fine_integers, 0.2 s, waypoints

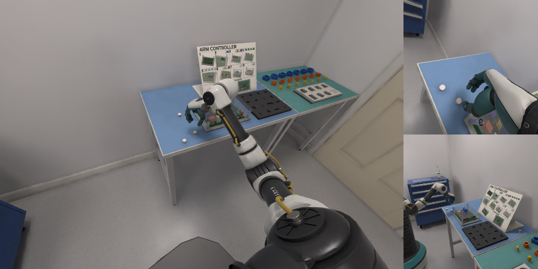R 557 -371 89, 0 0 -100, 93 37 0, 30, tips 15 25 124, 24 70 126, 6 70 125, -10 40 66, -22 39 60. Base. Head -36 40. Camera 135 -54 574, 51 -45 -73, -58 -81 9
55700,-37122,8909,-17585,-25979,-11,2982,1521,2485,12426,2356,6952,12553,625,6981,12536,-1023,4024,6605,-2157,3886,5958,0,0,0,-6266,6966

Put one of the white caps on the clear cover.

55850,-37498,6710,-17512,-26116,-12,3236,1529,2282,12462,2377,7018,12579,614,7069,12567,-1025,4033,6659,-2142,3892,6016,5,0,0,-6261,6965
